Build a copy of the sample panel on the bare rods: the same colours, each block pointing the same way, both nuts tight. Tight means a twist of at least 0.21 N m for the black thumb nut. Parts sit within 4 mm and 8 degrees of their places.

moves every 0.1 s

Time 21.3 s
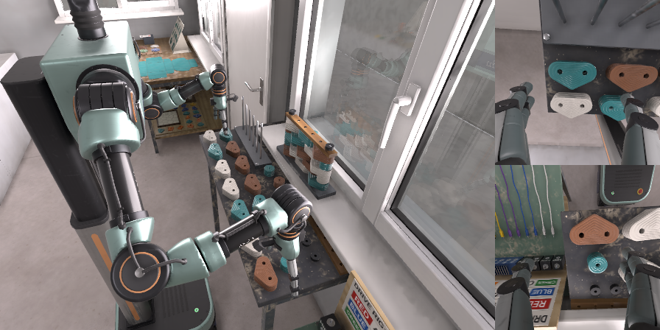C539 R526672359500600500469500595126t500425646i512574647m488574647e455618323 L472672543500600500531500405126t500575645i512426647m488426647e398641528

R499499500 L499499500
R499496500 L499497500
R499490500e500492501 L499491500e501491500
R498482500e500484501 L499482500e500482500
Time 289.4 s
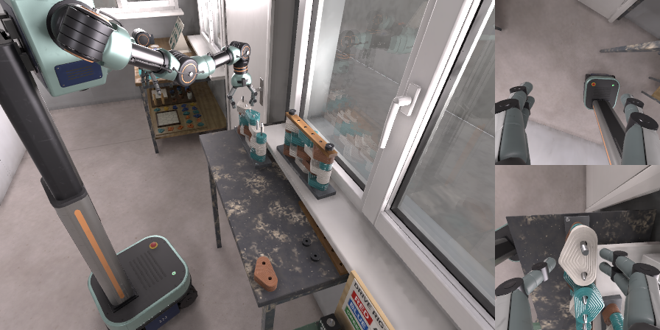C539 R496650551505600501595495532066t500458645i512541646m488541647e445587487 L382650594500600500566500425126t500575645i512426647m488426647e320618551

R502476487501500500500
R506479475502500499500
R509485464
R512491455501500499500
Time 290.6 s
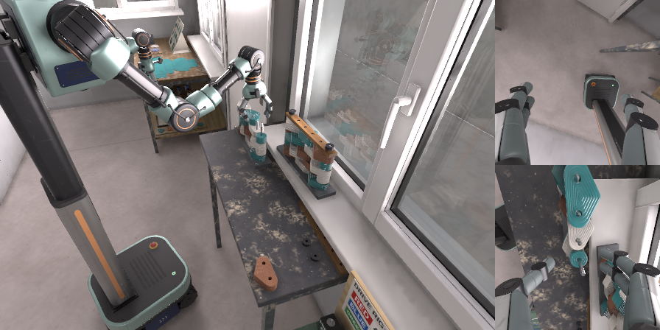C539 R511641506510599507594488531067t500457645i512541646m488542647e449611451 L383650593500600500566500425126t500575645i512426647m488426647e320618551

R511505450501500499500
R509506450
R507508451
R505510451
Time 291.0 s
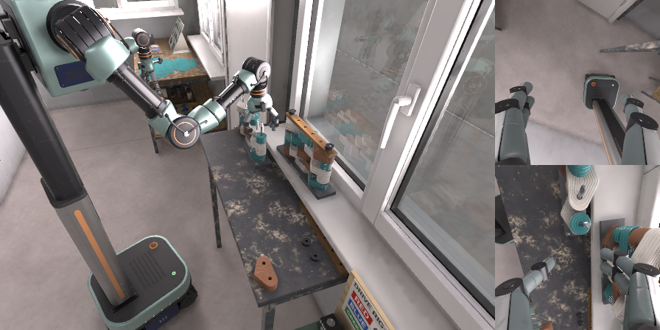C539 R516644483511599508594487531067t500457645i512541646m488542647e452613429 L383650593500600500566500425126t500575645i512426647m488426647e320618551

R503511451
R502513453
R502514453
R502514453
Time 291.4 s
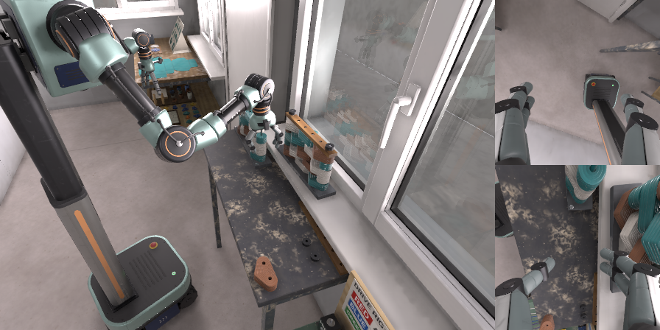C539 R518650462511599508594487531067t500457645i512541646m488542647e453608406 L383650593500600500566500425126t500575645i512426647m488426647e320618551

R502513453
R500514454500500501500
R498516453
R497516453
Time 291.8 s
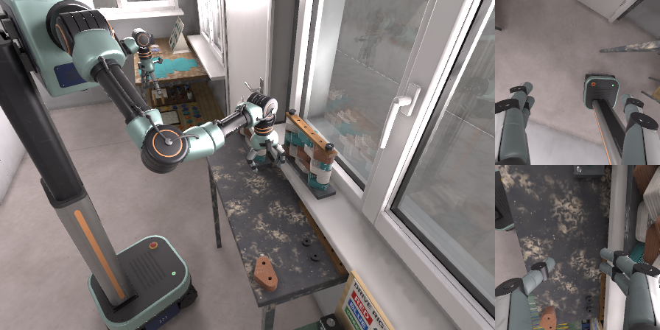C539 R519656443510599507594488531067t500457645i512541646m488542647e453596386 L383650593500600500566500425126t500575645i512426647m488426647e320618551

R497516452
R497515452
R497513453500500501500
R496513453
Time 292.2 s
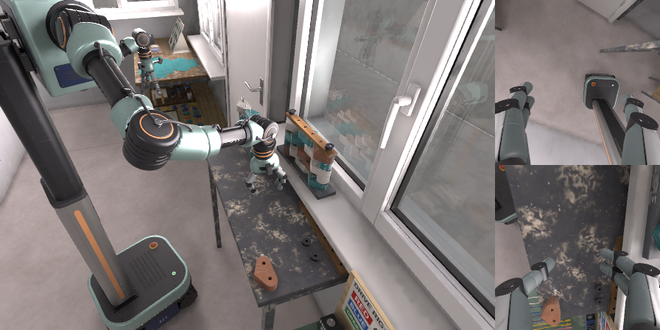C539 R518663422510599507595489531067t500457645i512541646m488542647e454579371 L383650593500600500566500425126t500575645i512426647m488426647e321618551

R496512454
R496512452
R495511453
R495511451500500501500
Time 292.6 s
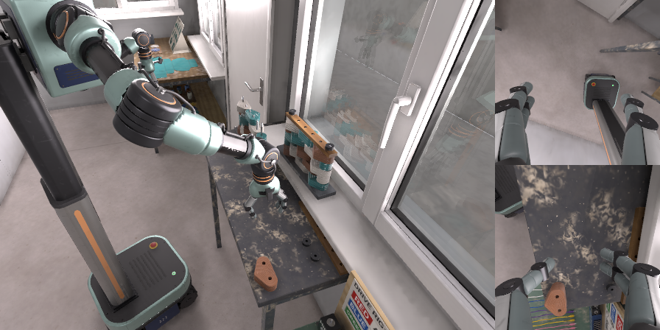C539 R517669405509599507595489531067t500457645i512541646m488542647e458561368 L383650593500600500566500425126t500575645i512426647m488426647e321618551

R496510452
R497510452
R497510452
R495511454501500500500
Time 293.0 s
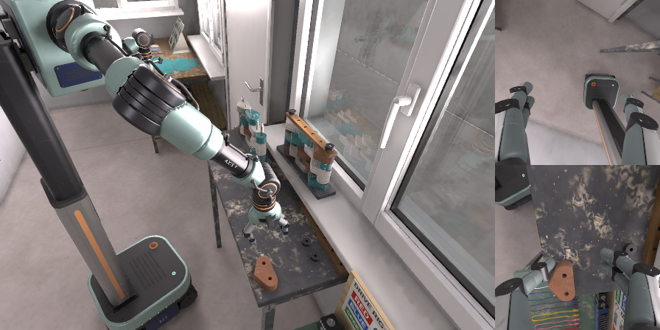C539 R516674382508599508595490531067t500457645i512541646m488542647e458558367 L383650593500600500566500425126t500575645i512426647m488426647e321618551

R494510459
R494510465
R495510472
R496509480
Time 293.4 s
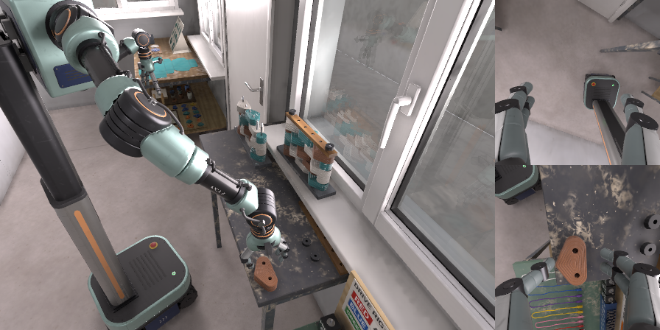C539 R515679367508599509595489531067t500457645i512541646m488542647e451567365 L383650593500600500566500425126t500575645i512426647m488426647e321618551

R496507487
R497504493
hold
hold
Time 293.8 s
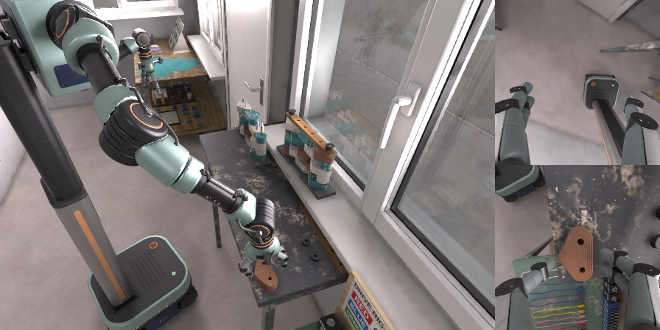C539 R514682363508599509595490531067t500457645i512541646m488542647e449572365 L383650593500600500566500425126t500575645i512426647m488426647e321618551

hold
hold
R499498501
R498498502
hold
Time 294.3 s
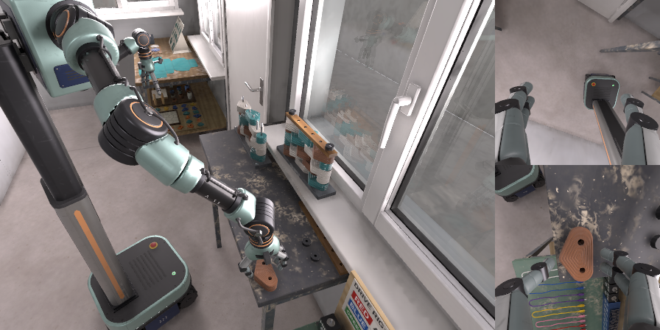C539 R514682363508599508595490531067t500457645i512541646m488542647e449571365 L383650593500600500566500425126t500575645i512426647m488426647e321618551

hold
hold
R499499501
R499500501
R498502501
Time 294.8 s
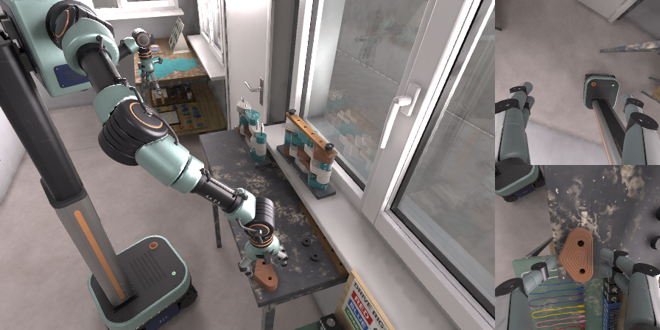C539 R514682364508599508595490531067t500457645i512541646m488542647e449571365 L383650593500600500566500425126t500575645i512426647m488426647e321618551

R498504501
R498505501
R498504500
R498504499
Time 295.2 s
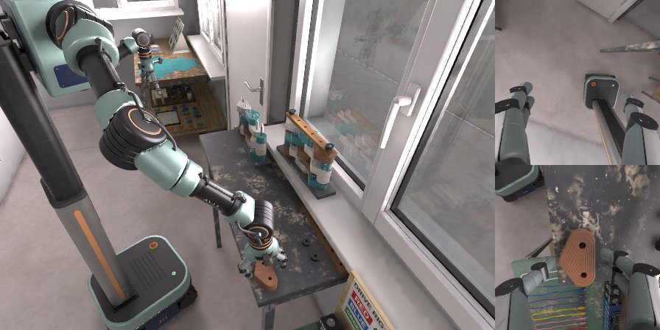C539 R514684364508599508595490531067t500457645i512541646m488542647e448575366 L383650593500600500566500425126t500575645i512426647m488426647e321618551

R499504500
R499505500
R498505500
R498503500
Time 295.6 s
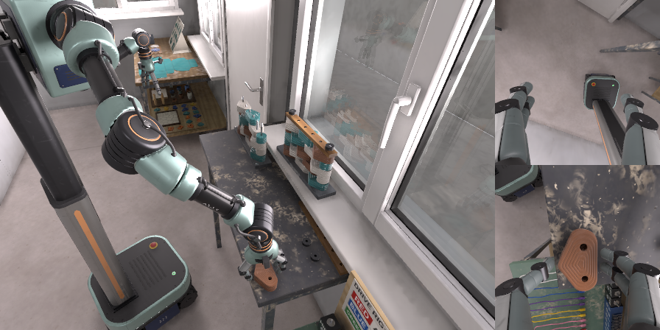C539 R514687364508599508595490531067t500457645i512541646m488542647e447578367 L383650593500600500566500425126t500575645i512426647m488426647e321618551

R499502501
hold
hold
hold
Rt500505500i500495500m500495500
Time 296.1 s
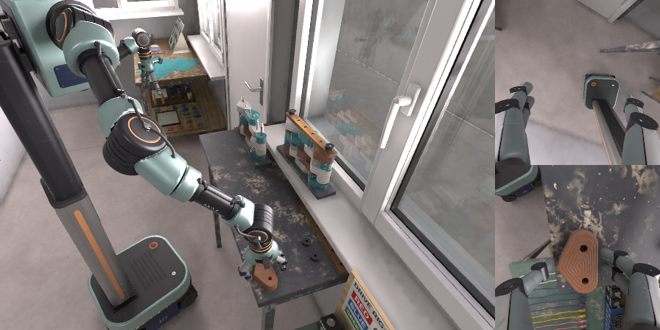C539 R514687364508599508595490531067t500457645i512541646m488542647e447580367 L383650593500600500566500425126t500575645i512426647m488426647e321618551

hold
Rt500505500i500495500m500495500
Rt500505500i500495500m500495500
Rt500505500i500495500m500495500
Rt500499500i500499500m500495500
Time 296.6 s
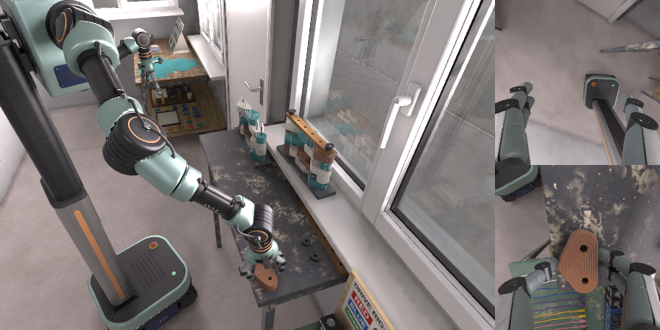C539 R514687364508599508595490531056t500462646i512535647m488535647e447580367 L383650593500600500566500425126t500575645i512426647m488426647e321618551

Rt500504500i500497500m500497500
Rt500514497i500491498m500491498
Rt500522495i500484497m500485497
Rt500523494i500483497m500483496
Rt500523494i500482497m500482496
R500496501t500523494
R501493502
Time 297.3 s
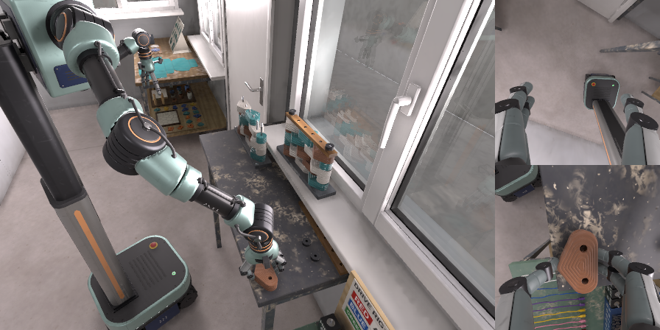C539 R514687364508599508595490531052t500465645i512534647m488534647e447580367 L383650593500600500566500425126t500575645i512426647m488426647e321618551

R502489507
R503487513
R506485519
R509485524499500501500
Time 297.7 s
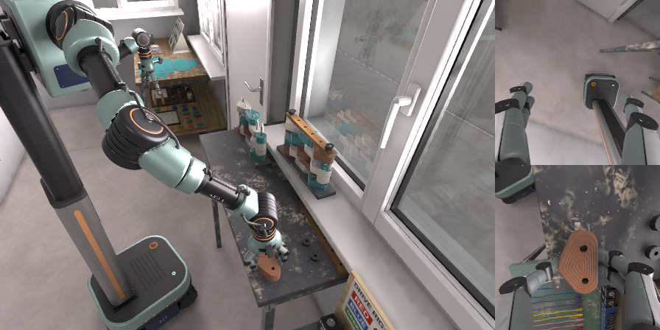C539 R516683369508599508595490531052t500465645i512534647m488534647e449575366 L383650593500600500566500425126t500575645i512426647m488426647e321618551

R511486531
R512489537
R512489541
R511489541500500500500
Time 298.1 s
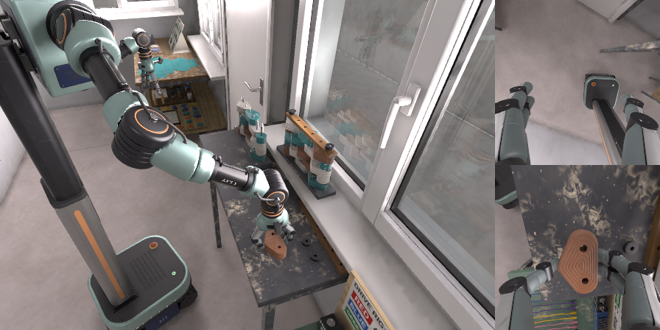C539 R522678386507599507595491531052t500465645i512534647m488534647e451576369 L383650593500600500566500425126t500575645i512426647m488426647e321618551

R509488542499500500500
R506489542
R505488542
R503488542
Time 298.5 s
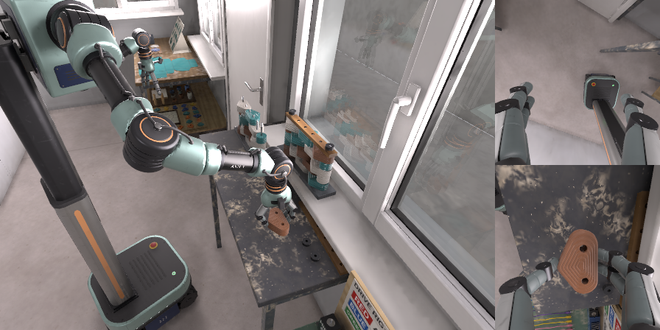C539 R525674403507600506595491531052t500465645i512534647m488534647e453583373 L383650593500600500566500425126t500575645i512426647m488426647e321618551

R501487541
R499485541
R497484541499500499500
R495483541
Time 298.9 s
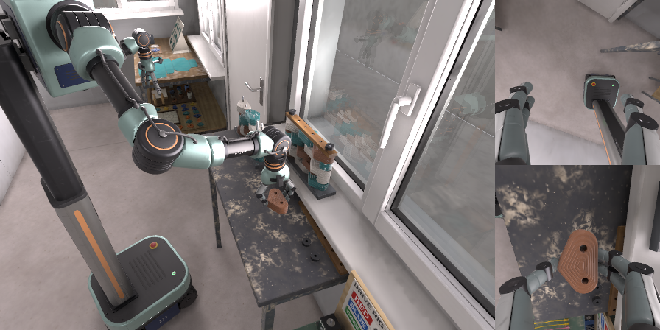C539 R525668421508600505595491531052t500465645i512534647m488534647e453589379 L383650593500600500566500425126t500575645i512426647m488426647e321618551

R493482541500500499500
R491480540
R490478539501500499500
R491477537501500498500
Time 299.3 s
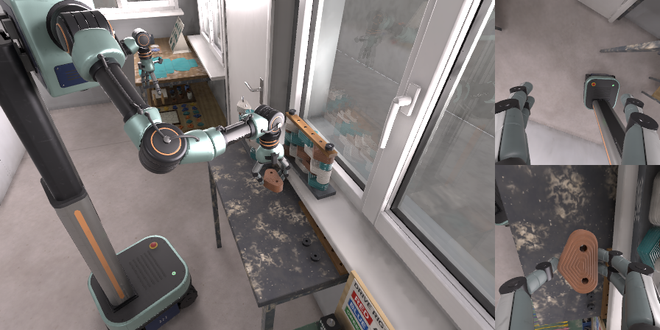C539 R522660438509599506595489531052t500465645i512534647m488534647e453595385 L383650593500600500566500425126t500575645i512426647m488426647e321618551

R491477537
R491476536501500498500
R491475537501500497500
R490474536
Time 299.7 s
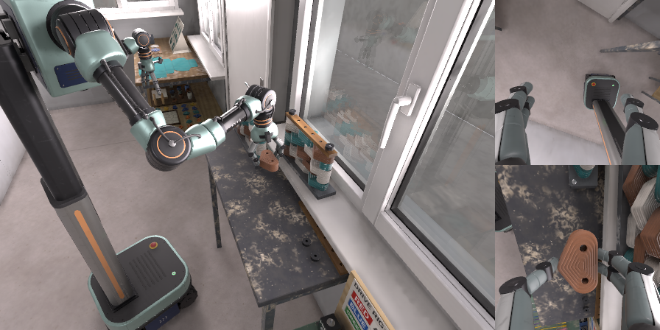C539 R519651453513599507594486530052t500465645i512534647m488534647e453602393 L383650593500600500566500425126t500575645i512426647m488426647e321618551

R491474536501500498500
R492475536501499498500
R492476536501500498500
R492477536501500498500
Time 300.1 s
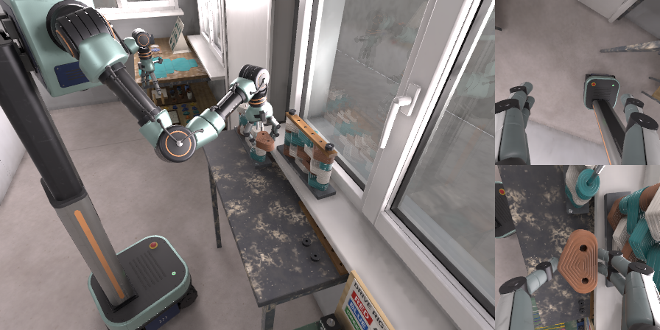C539 R516641468515599508594483530052t500465645i512534647m488534647e454608408 L383650593500600500566500425126t500575645i512426647m488426647e321618551

R493480537501500499500
R494484539501500500500
R495488541501500501500
R496491543501500502500
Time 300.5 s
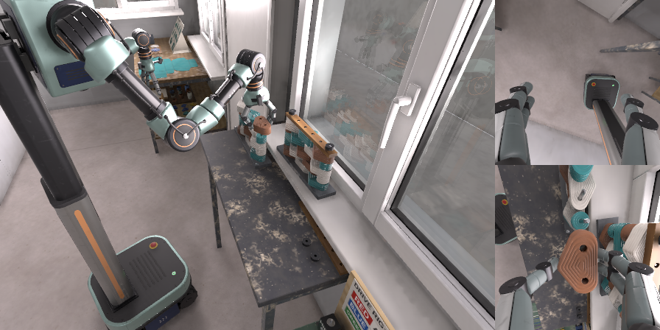C539 R513635485515598510594483530052t500465645i512534647m488534647e453612428 L383650593500600500566500425126t500575645i512426647m488426647e320618551

R496495541500500502500
R496497537499500503500
R497499530499500503500
R497499524500500503500
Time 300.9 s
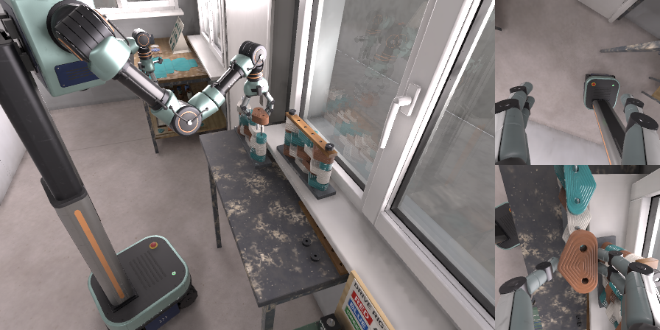C539 R512635499510599508594488530052t500465645i512534647m488534647e451611447 L383650594500600500566500425126t500575645i512426647m488426647e320618551

R497501517
R497503510500500501500
R498503505
hold
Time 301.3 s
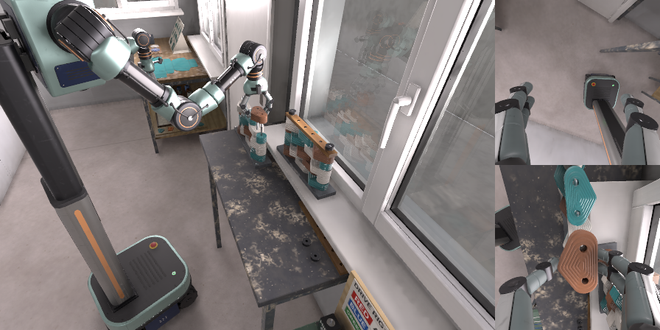C539 R511636505508599508595490530052t500465645i512534647m488534647e450609453 L383650593500600500566500425126t500575645i512426647m488426647e320618551

hold
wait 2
R499499498
R500499497
hold
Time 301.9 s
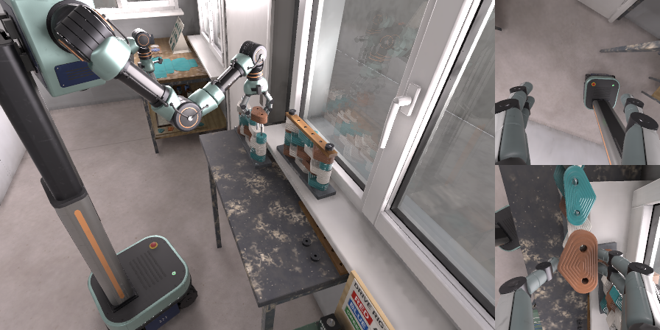C539 R512637504508599508595490530052t500465645i512534647m488534647e450609453 L383650593500600500566500425126t500575645i512426647m488426647e320618551

hold
hold
R499499500
R499500500
R499501500500501500500
